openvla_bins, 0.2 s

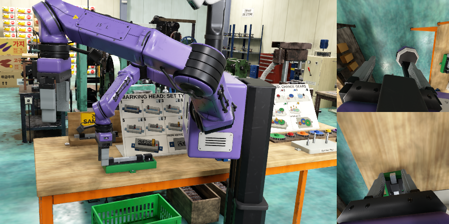R -260 193 1373, -5 97 23, -37 -23 90, 46. L -258 -2 791, -5 97 23, -1 -23 97, 94. Base. Camera 559, 5 -97 -23

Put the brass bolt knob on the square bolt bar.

130 120 126 128 128 128 124 128 128 128 128 128 128 255 128 128 128
